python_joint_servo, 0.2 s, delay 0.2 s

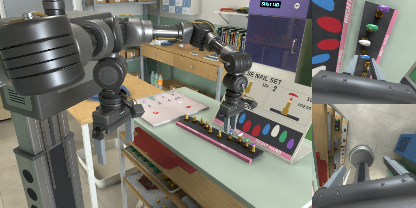R joints 103 20 -90 138 -84 12 -152, 363 -136 1097, 0 0 -100, 0 -100 0, 110. L joints 86 52 -107 87 -70 -2 -76, 521 434 921, 0 0 -100, -36 -93 0, 37. Torso joints 830. Base. Camera 754 -617 1489, -45 80 -40, 87 49 -1
right.servo_j([1.801, 0.357, -1.564, 2.408, -1.467, 0.209, -2.650])
right.gripper.move(0.110)
left.servo_j([1.500, 0.901, -1.861, 1.517, -1.223, -0.030, -1.323])
left.gripper.move(0.037)
torso.move(0.830)
base.move(0.000, 0.000, 0.000)

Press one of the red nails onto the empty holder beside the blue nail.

left.servo_j([1.516, 1.145, -1.853, 1.840, -1.257, -0.114, -1.327])
left.gripper.move(0.040)
